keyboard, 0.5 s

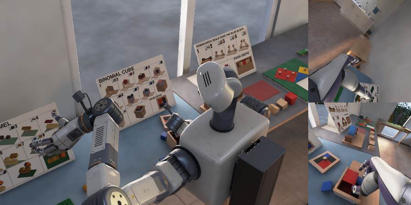R 163 1388 1468, -16 94 31, 88 0 48, 33, tips 15 13 124, 15 80 126, 6 44 73, -10 41 63, -22 40 57. L -327 870 925, -77 34 54, 43 -35 83, 96, tips 15 12 123, 21 -106 124, 4 -106 125, -13 -107 122, -28 -104 102. Base. Camera 2225, 1 63 78, 100 -1 0

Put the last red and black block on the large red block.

R> d5 r4 i1 q7 x18 thumb 0 12 0 index 0 -14 0 ring 0 -1 2 little 0 0 1
